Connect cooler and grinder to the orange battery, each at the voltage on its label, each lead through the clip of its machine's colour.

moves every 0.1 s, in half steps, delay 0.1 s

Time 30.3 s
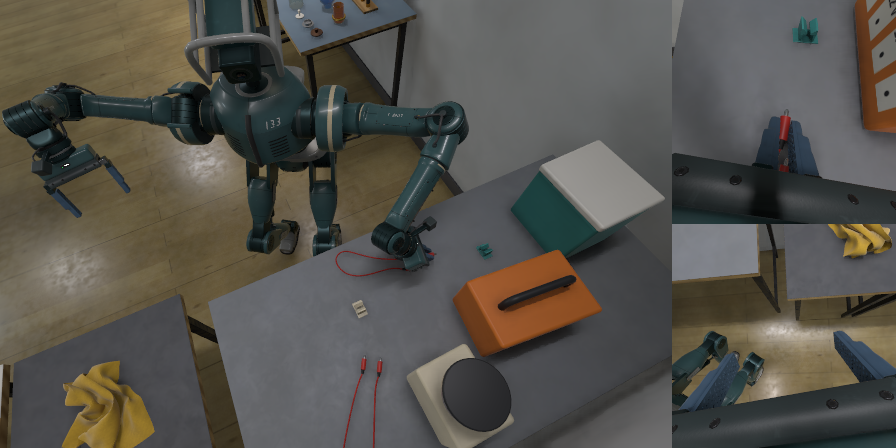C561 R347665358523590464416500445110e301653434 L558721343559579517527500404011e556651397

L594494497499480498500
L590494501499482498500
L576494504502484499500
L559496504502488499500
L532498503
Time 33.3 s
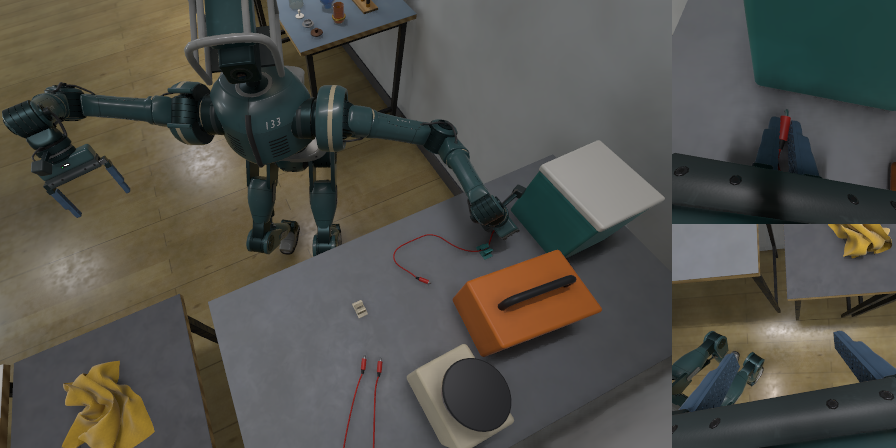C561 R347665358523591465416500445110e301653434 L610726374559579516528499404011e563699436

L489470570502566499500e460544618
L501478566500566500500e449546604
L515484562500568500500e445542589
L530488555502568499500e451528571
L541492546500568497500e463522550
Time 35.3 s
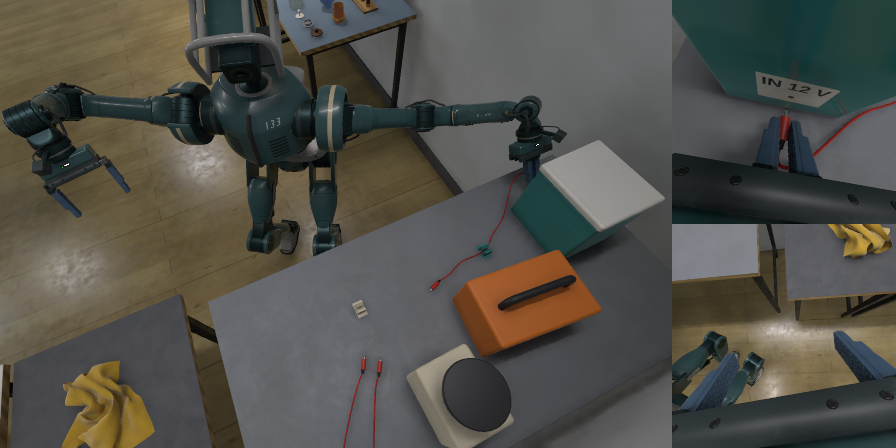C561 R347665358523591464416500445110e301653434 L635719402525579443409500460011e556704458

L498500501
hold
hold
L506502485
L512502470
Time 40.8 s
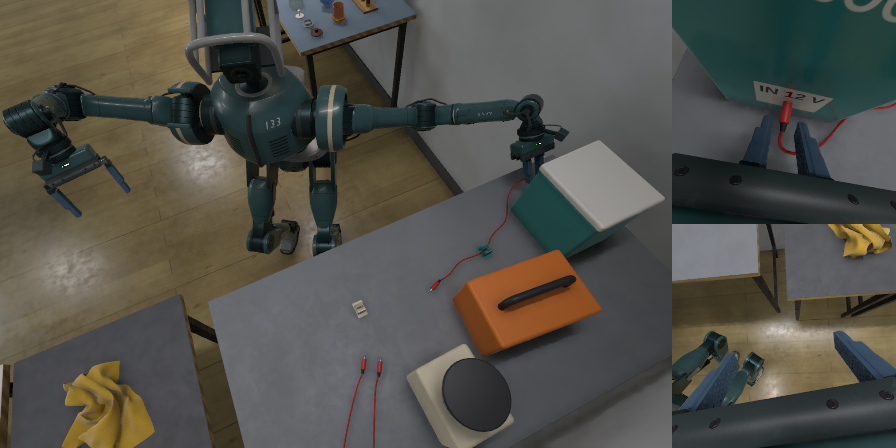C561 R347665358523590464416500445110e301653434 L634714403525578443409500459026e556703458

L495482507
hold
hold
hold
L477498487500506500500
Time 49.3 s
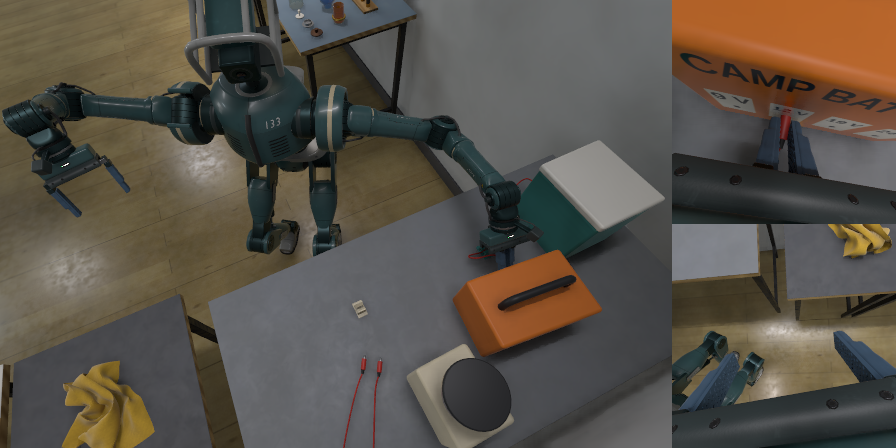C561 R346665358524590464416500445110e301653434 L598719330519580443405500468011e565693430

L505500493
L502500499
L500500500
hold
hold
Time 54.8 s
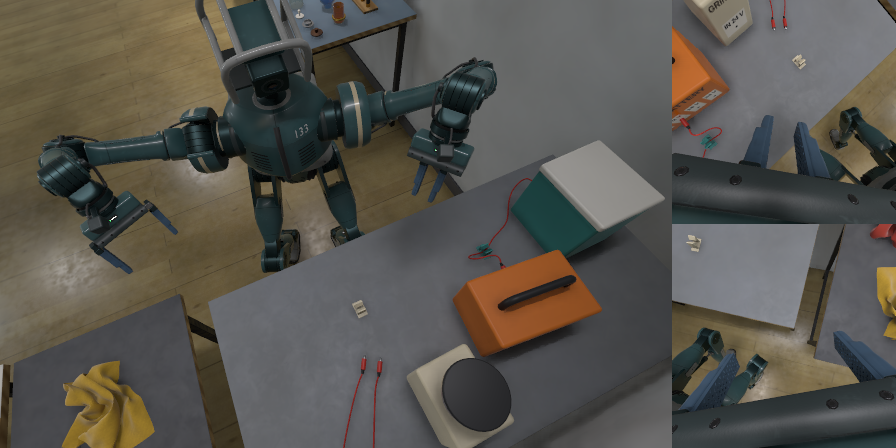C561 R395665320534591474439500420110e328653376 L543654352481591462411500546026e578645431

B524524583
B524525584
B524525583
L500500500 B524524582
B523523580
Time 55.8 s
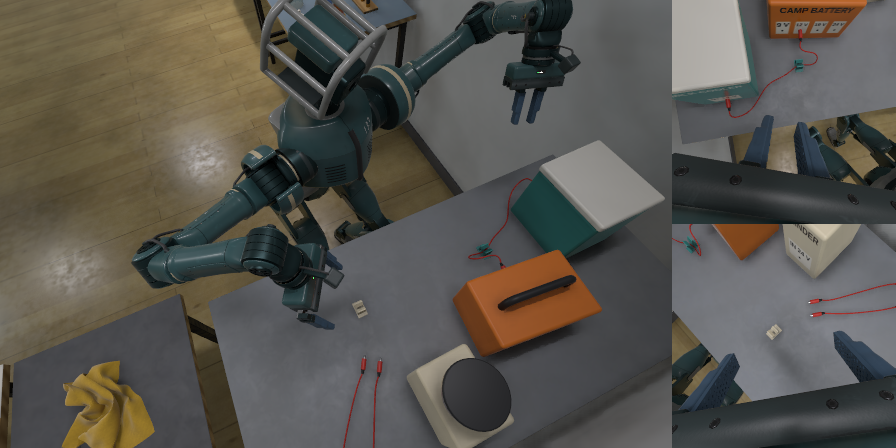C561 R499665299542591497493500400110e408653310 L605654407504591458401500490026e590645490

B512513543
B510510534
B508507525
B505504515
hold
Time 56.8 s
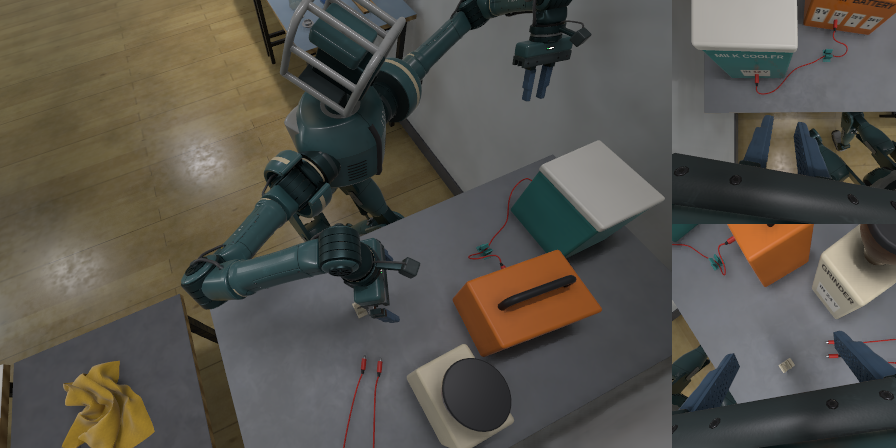C561 R516665302543591501503500400110e428653303 L611654419509591459402500480026e589645502

R495544471501470494478
R495566455502454493500
R496578447503444490472
R496584442503438490500
R493586442504436492476
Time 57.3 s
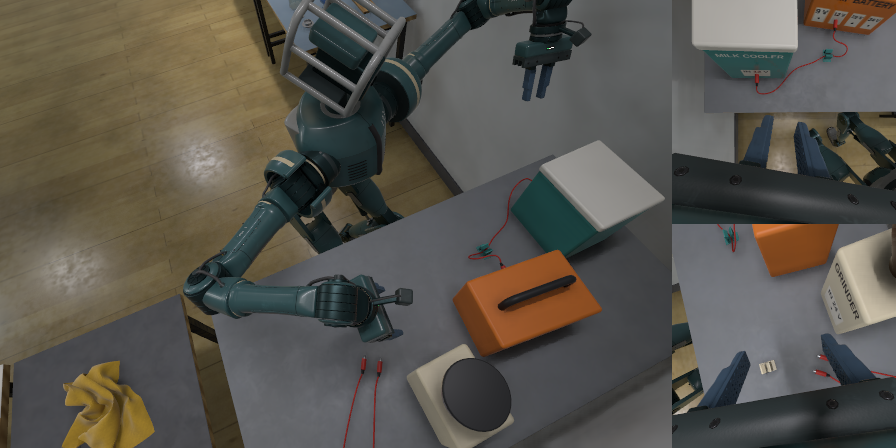C561 R515682290544587521543500410074e426663302 L611654419509591459402500480026e589645502

R492588441505436491500
R490592439505436491480
R488592439507436492500e560494479
R489592440508436494481e583490476
R490588442506438495500e601502474
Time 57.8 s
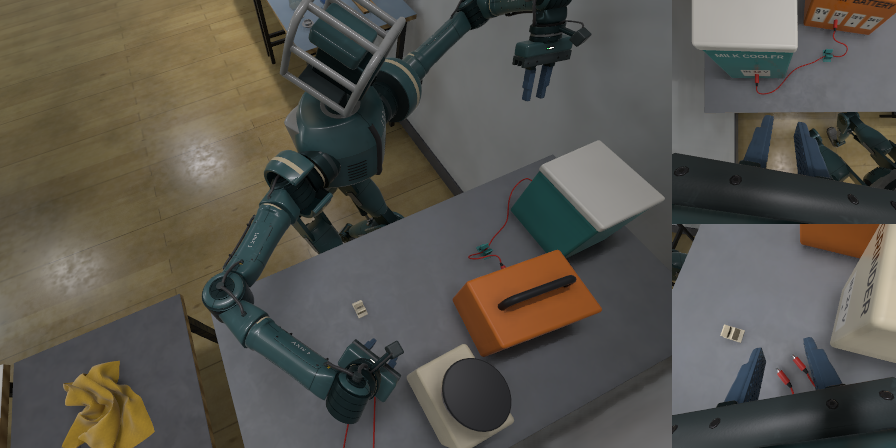C561 R512706275529582549585501448037e439663297 L611654419509591459402500480026e589645502

R491582446506440495488
R492566458506450498500
R495548471504464499500
R498524484502480499500
R498508494
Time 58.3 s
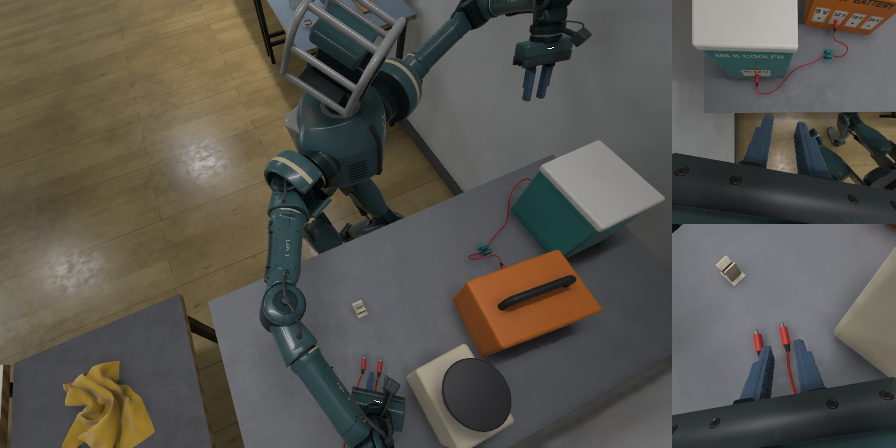C561 R511721265510578561599500484025e463669293 L611654419509591459402500480026e589645502

hold
hold
R505510513
R508520529
R509528534
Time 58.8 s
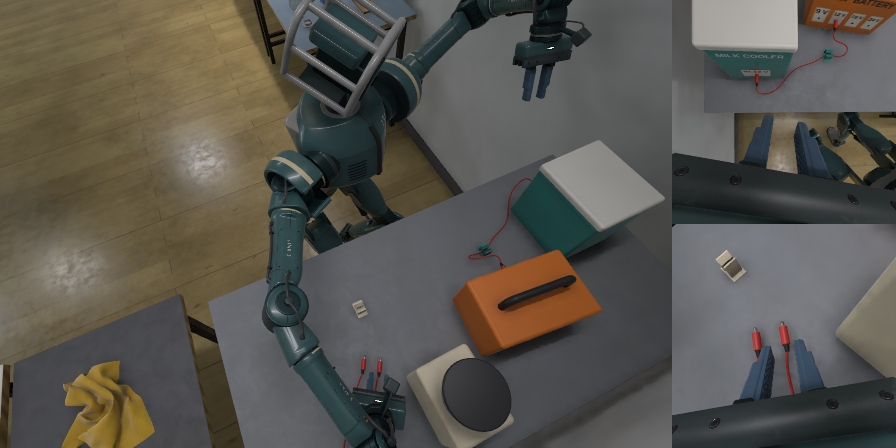C561 R511723268509579561599500484025e460669293 L611654419509591459402500480026e589645502

R509530531
R507530522
R503524510
R501516504
R500508503
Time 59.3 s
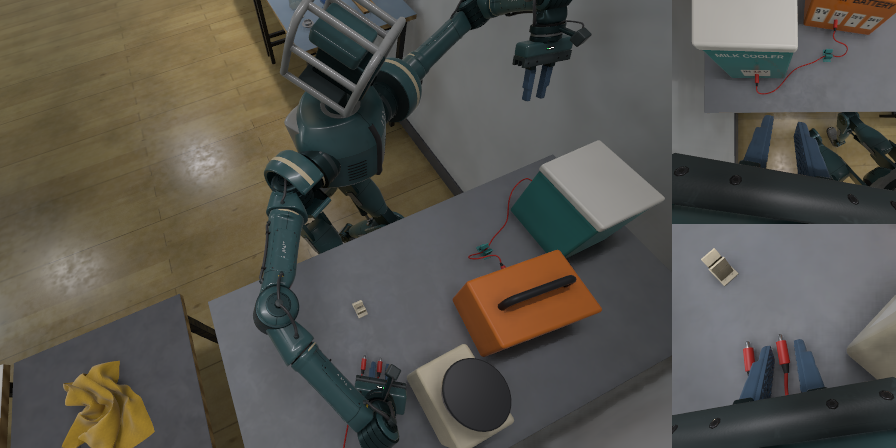C561 R513730272510579561599500484025e457671293 L611654419509591459402500480026e589645502

hold
hold
R501502502498500501476
hold
R501502502500500500500
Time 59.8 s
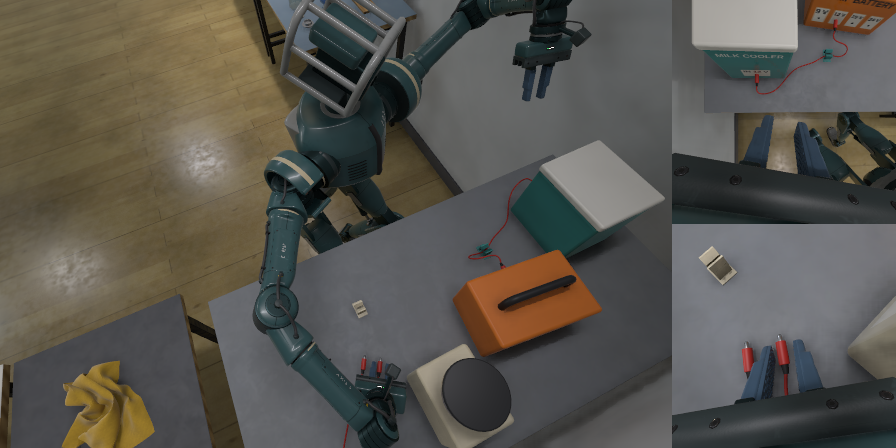C561 R513730273509579560599500484014e457670293 L611654419509591459402500480026e589645502

R498502501
hold
hold
R500500500
R499488498
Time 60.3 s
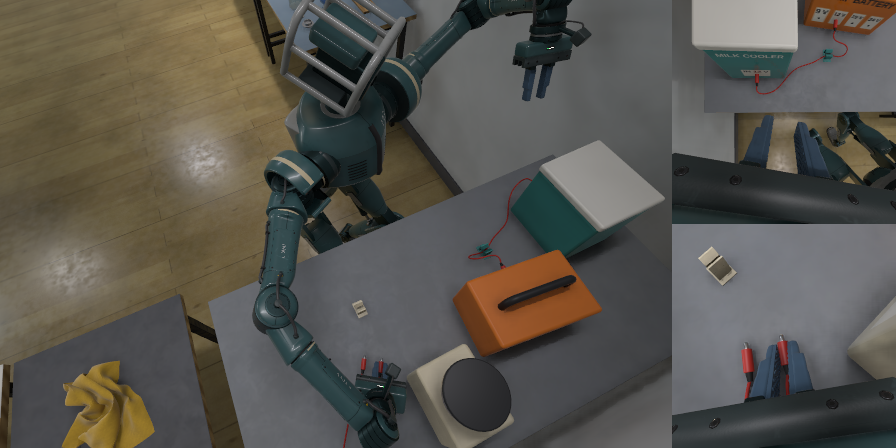C561 R513730273510579561599500484011e457670293 L611654419509591459402500480026e589645502

R499472498
R500464500
R501470502
R500482500
hold
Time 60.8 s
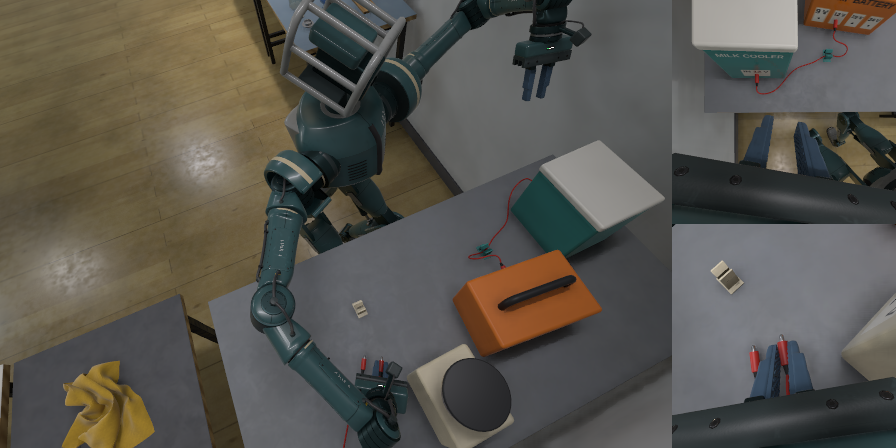C561 R513723273509579560599500484011e456668293 L611654419509591459402500480026e589645502

hold
hold
R505498503500518500500
R513496507500538500500e458490505
R517492509500554500500
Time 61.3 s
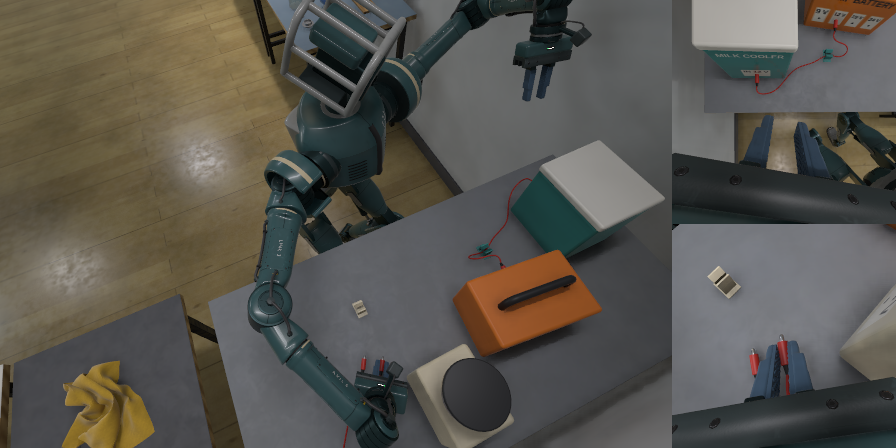C561 R514723274520579558594500467011e452667294 L611654419509591459402500480026e589645502

R520492510500564500500
R520494510502568499500
R523494510500568497500
R523494510500568500500
R523494510500568500500
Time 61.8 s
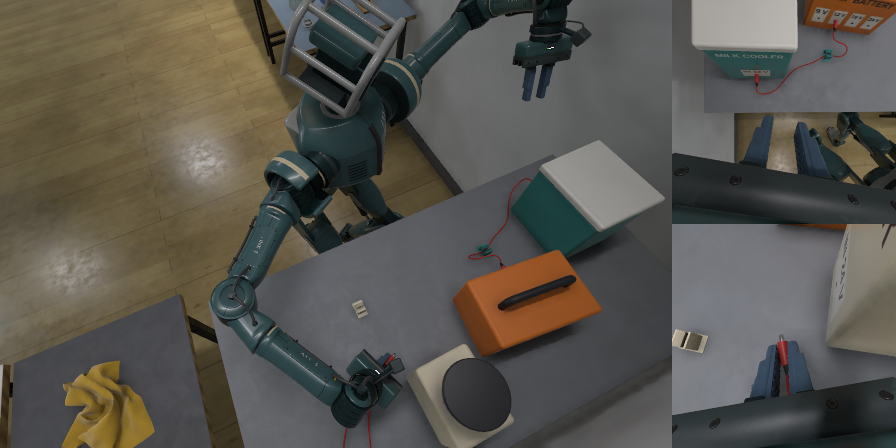C561 R520721276547579539563500423011e433669298 L611654419509591459402500480026e589645502

R523496510500568500500
R521494511500566500500
R517494509500554500500
R512494506502542499500
R512498503502536499500
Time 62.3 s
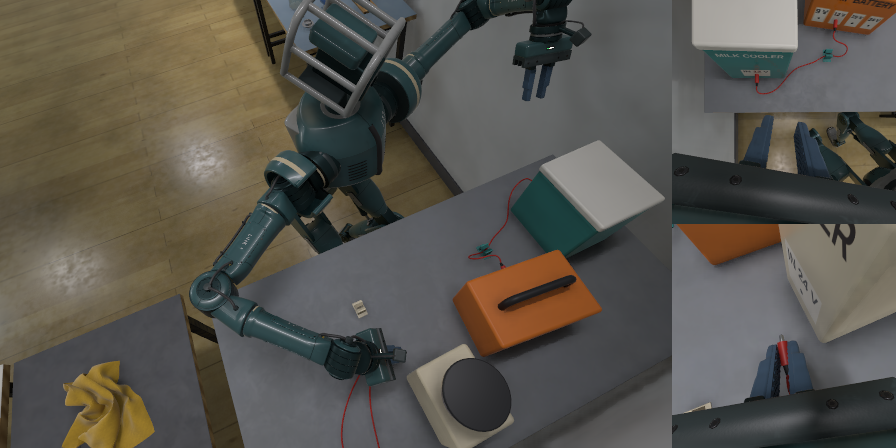C561 R525720278560579510516500401011e422672303 L611654419509591459402500480026e589645502

R512500503500534500500
R512500506500534500500
R509498505500534500500
R511498504500534500500
R512498503500534500500
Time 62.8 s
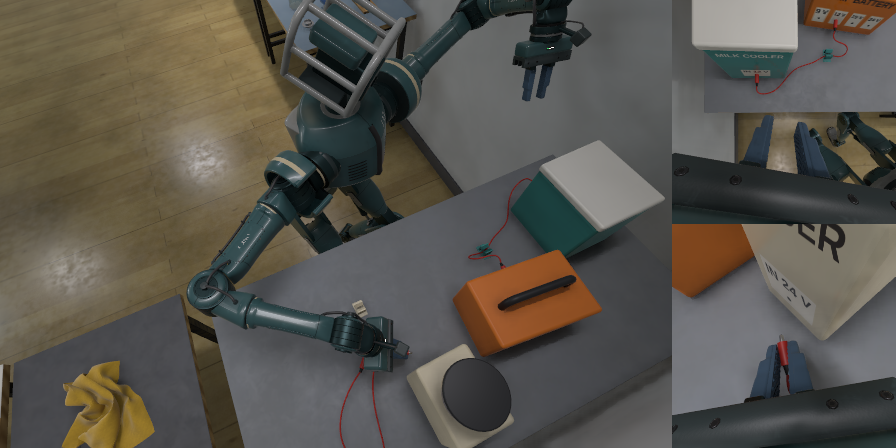C561 R527720279561579491485500401011e421673303 L611654419509591459402500480026e589645502

R512500503500534500500e512486496
R510500503500536500500
R511498504500536500500
R511502507500534500500
R512500506500534500500
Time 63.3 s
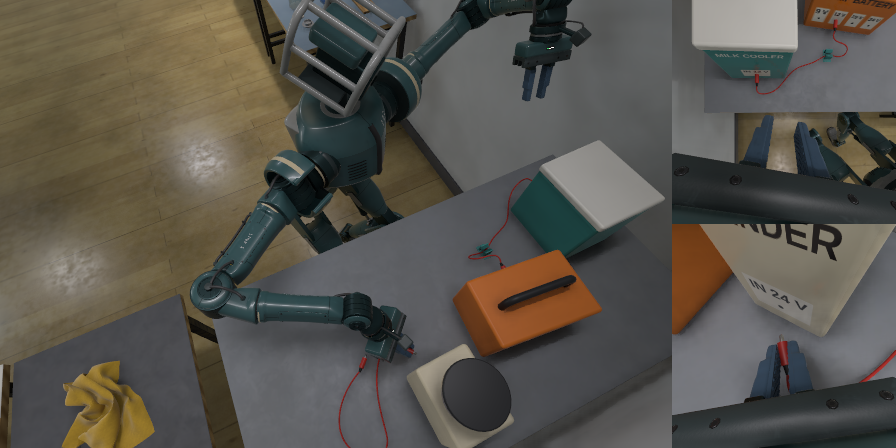C561 R531720280555579472456499410011e426669301 L611654419509591459402500480026e589645502

R511498504502534499500
R514498505502534499500
R514500505500536500500
R519500505500548500500e569466481
R522500508500560500500e592458481
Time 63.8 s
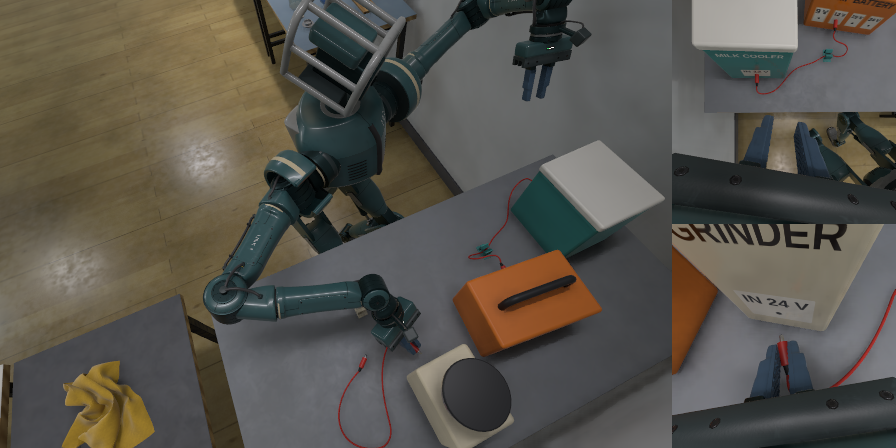C561 R534719282543579456428500431011e437664297 L611654419509591459402500480026e589645502

R519498505500556500500
R514498502500544500500
R507496499500524500500
hold
hold
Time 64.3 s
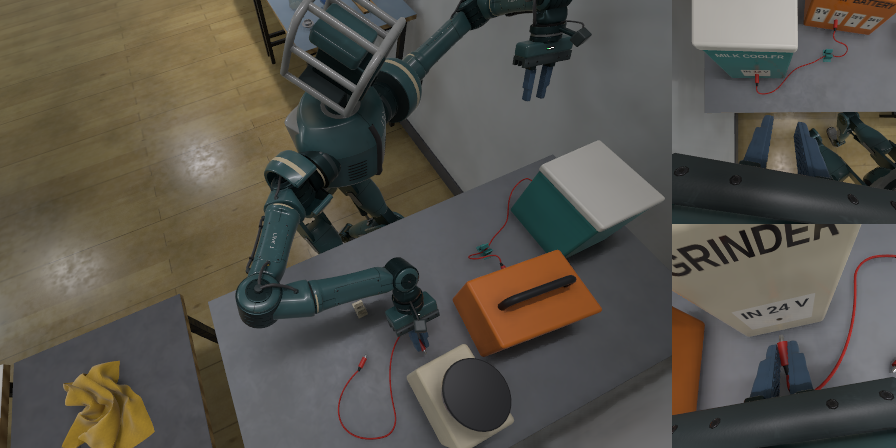C561 R537719282527578444410500457011e452659295 L611654419509591459402500480026e589645502

hold
R505502486
R509504473502500499500
R508502478
hold
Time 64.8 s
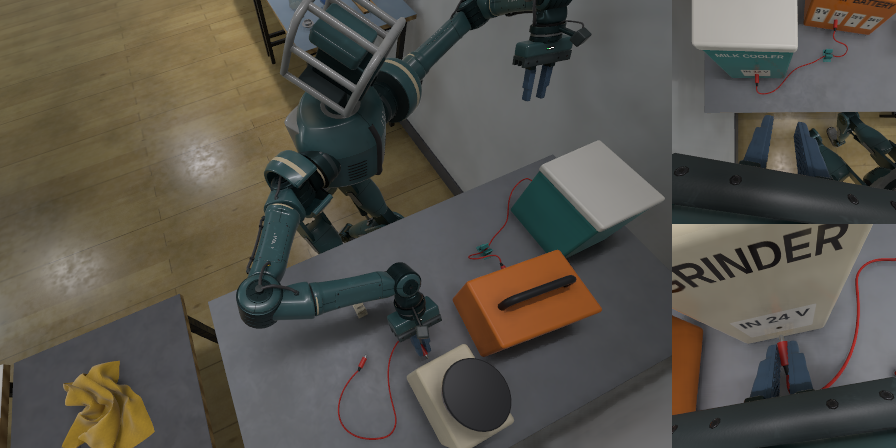C561 R539719279527579445410501457011e452659295 L611654419509591459402500480026e589645502

R500498500
hold
hold
R503500495
R504500489
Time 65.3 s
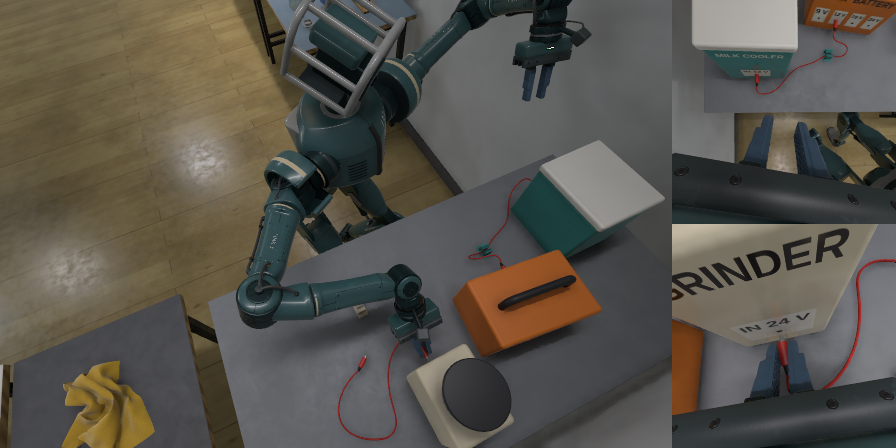C561 R539719278527579445410501457011e452660295 L611654419509591459402500480026e589645502

R506502485
R506502485
R508504481
R508504478
R507502479
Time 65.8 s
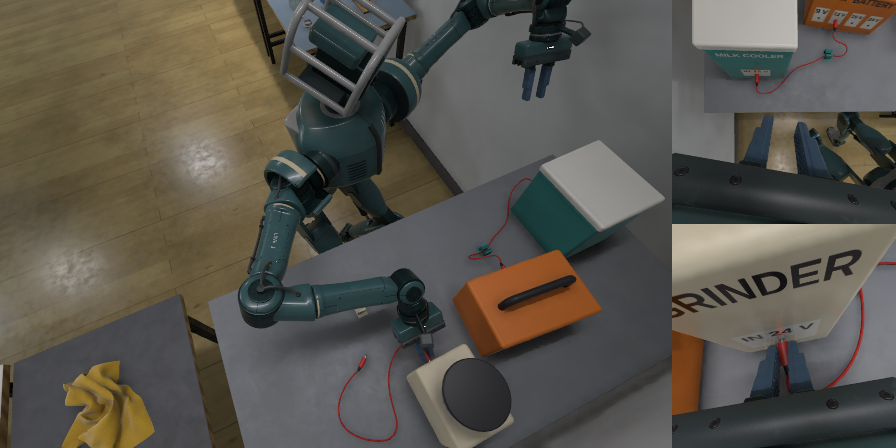C561 R540719276527579446410501456011e453660295 L611654419509591459402500480026e589645502

hold
R502502493
R499502498
R500502500
hold
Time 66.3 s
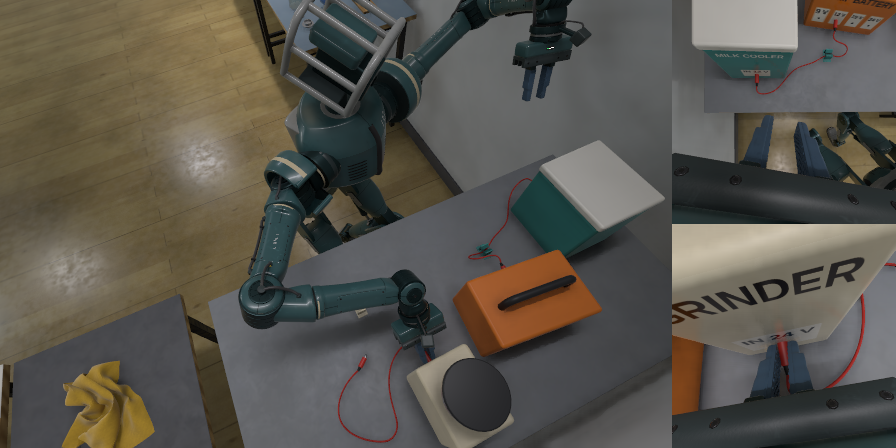C561 R540719276527579445410501457011e453660295 L611654419509591459402500480026e589645502

hold
R500502500500500500515
hold
hold
hold
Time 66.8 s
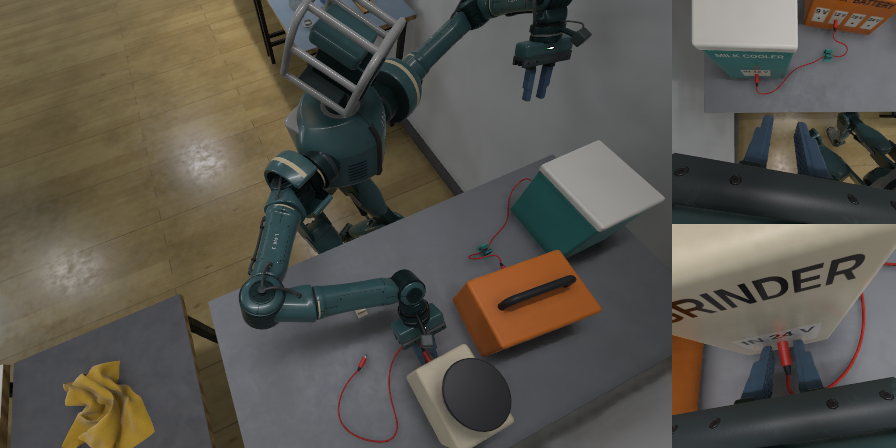C561 R540719276527579445410501457026e453660295 L611654419509591459402500480026e589645502

R495496509
R485490527e490488503
R482476535e488486504
R485462530
R491464517
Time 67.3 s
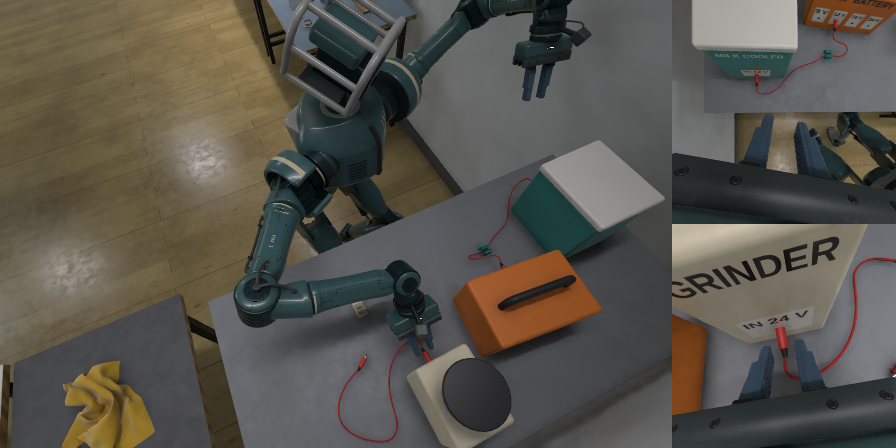C561 R537715282527579445410501457026e451658295 L611654419509591459402500480026e589645502

R496480508
hold
hold
R488494491500478500500
R475488487500456500500
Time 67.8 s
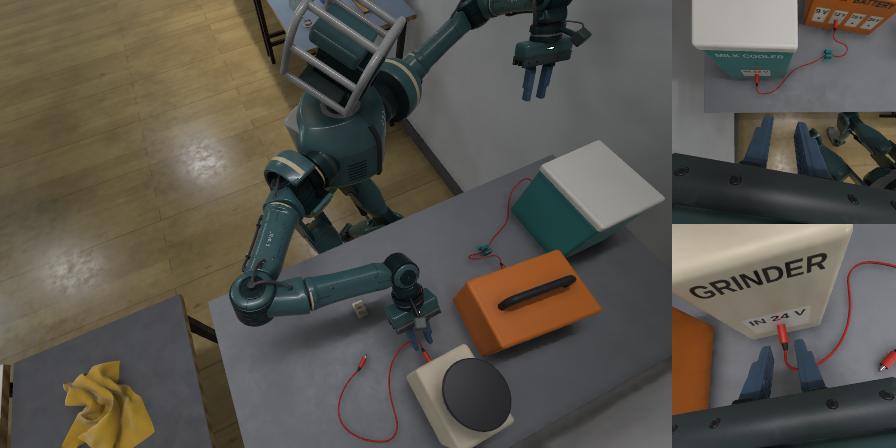C561 R536712282530579446412500452026e447658296 L612654419509591459402500480026e589645502

R469488486502452499500
R474494490502456499500
R475496494500458500500
R472496494500458500500
R471498492500458500500
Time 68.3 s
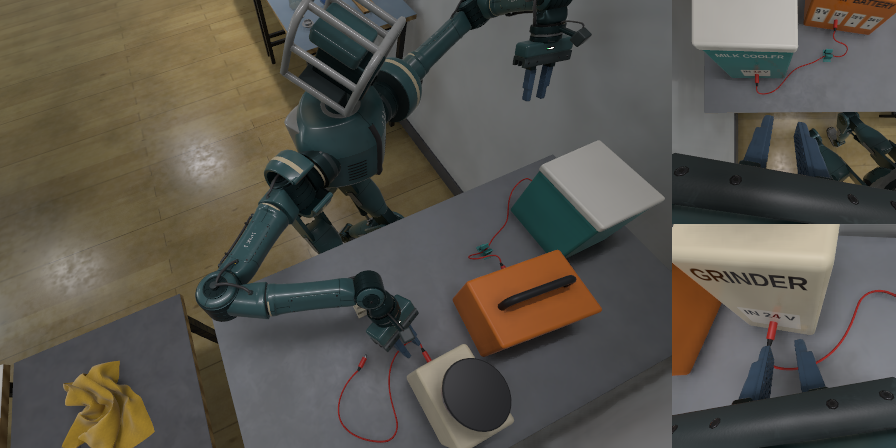C561 R529710280549579463439501421026e427667301 L611654419509591459402500480026e589645502

R473502491500460500500
R474504490500460500500
R476506489500458500500
R476506489500458500500
R476508489500458500500
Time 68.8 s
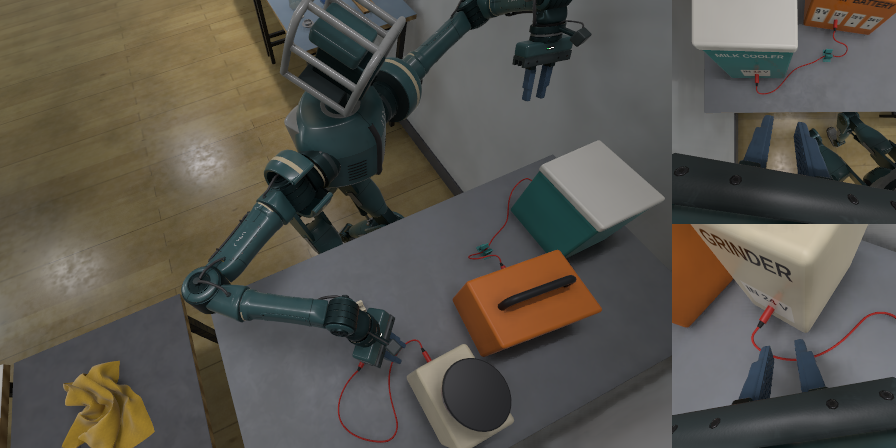C561 R522711277559579484472502404026e417674306 L611654419509591459402500480026e589645502

R475506491500458500500
R474506493498458501500
R474508493498458501500
R474512490500458500500
R476514489500460500500
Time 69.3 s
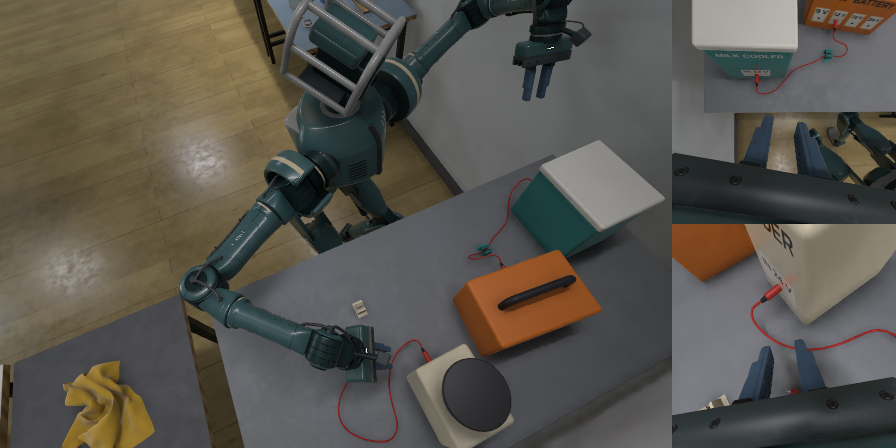C561 R515713274561579507509502400026e416675307 L611654419509591459402500480026e589645502

R476514489499460498500
R475512491497458500500
R474512493498458501500
R474510493500458500500
R474512493500456500500
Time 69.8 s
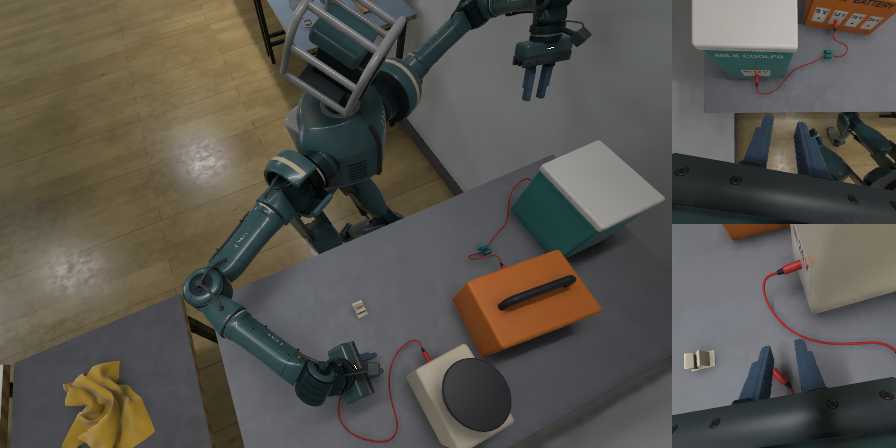C561 R508716272555579528545501411026e420673304 L611654419509591459402500480026e589645502

R466518489500442500500e544478478
R456524486500430500500e560470473
R460520485499434498500
R469514489499448498500
R483508495500470500500
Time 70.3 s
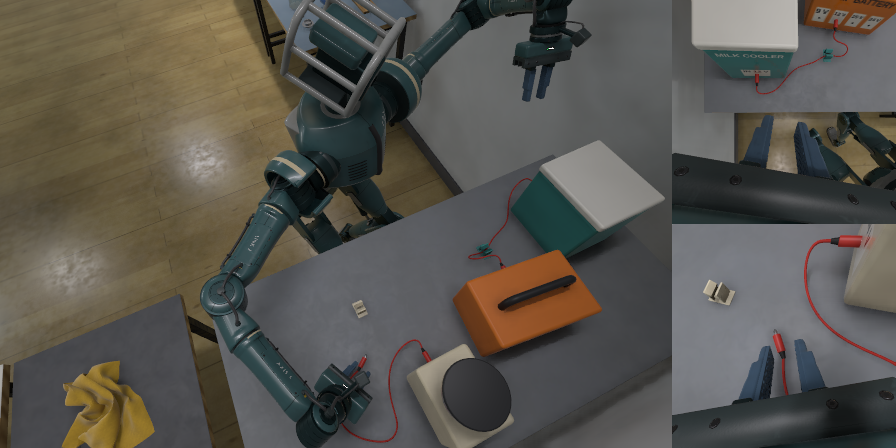C561 R499721269532578553585500448026e433668298 L611654419509591459402500480026e589645502

R494504499
hold
hold
R506510511
R510522520
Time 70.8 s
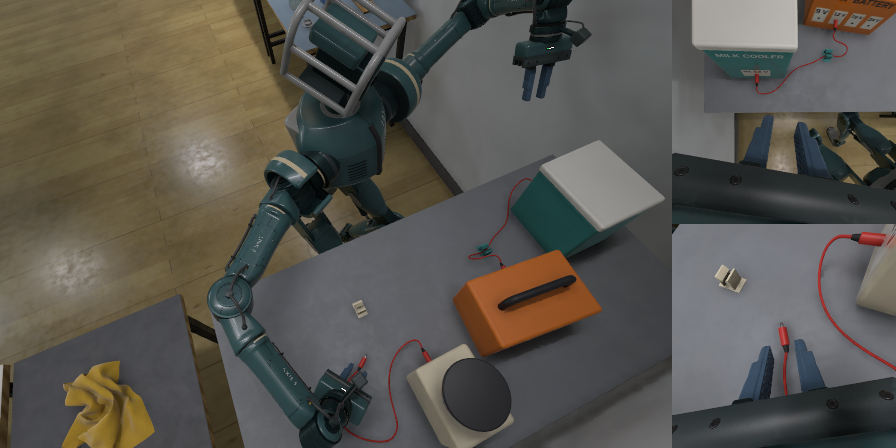C561 R499722270531578554586500449026e434668298 L611654419509591459402500480026e589645502

R513530523498500501500
R512530519
R508528514
R505526509
R502518503
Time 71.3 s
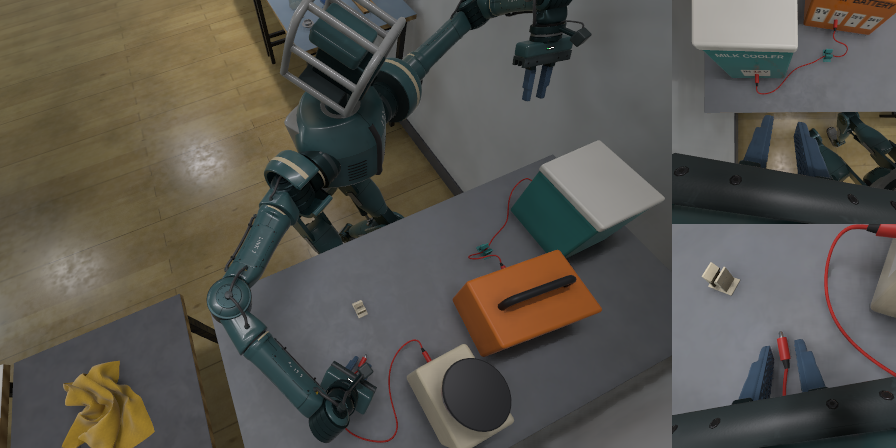C561 R501729274531579553586501449026e433670298 L611654419509591459402500480026e589645502

R501508502
R501502502499500498475
hold
hold
hold
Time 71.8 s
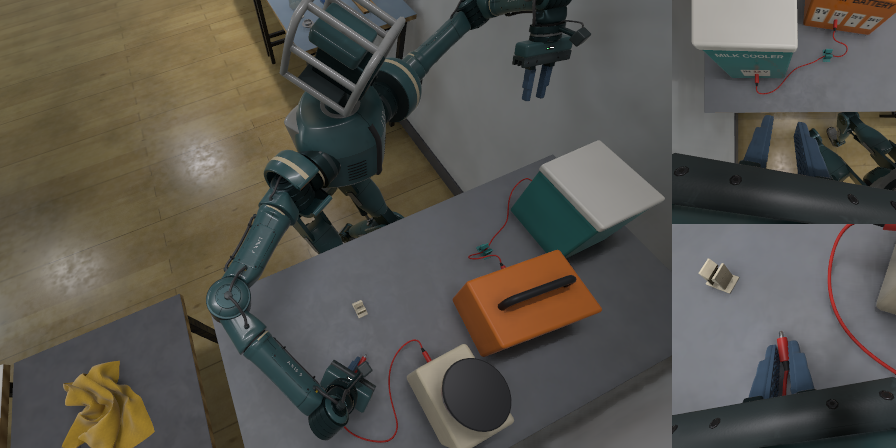C561 R501730274531579553586500449011e433670298 L611654419509591459402500480026e589645502

R502500499
R502488499
R500474497
R500466497
R500470497
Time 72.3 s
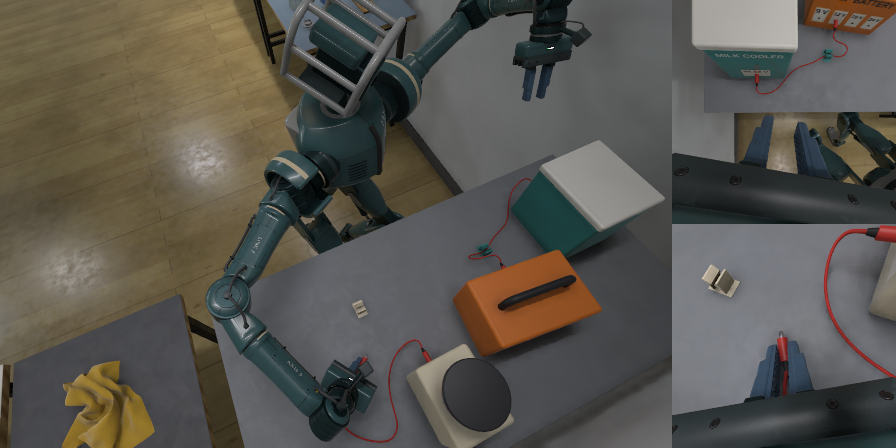C561 R502726274531579553586500449011e432669298 L611654419509591459402500480026e589645502

R502482499
hold
hold
hold
R477496513501506502500
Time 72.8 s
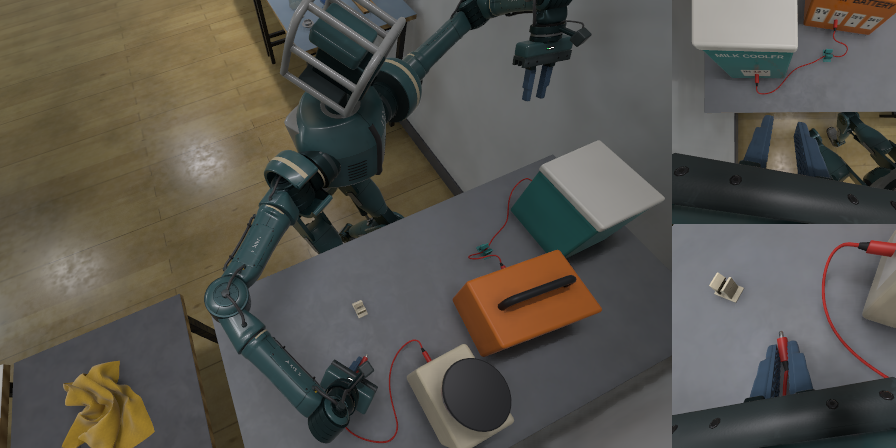C561 R502723274531579553586500449011e432669298 L611654419509591459402500480026e589645502

R451492528501510502500
R430490540500516500500
R421490549500518500500
R419488553500518500500
R421488552502518499500
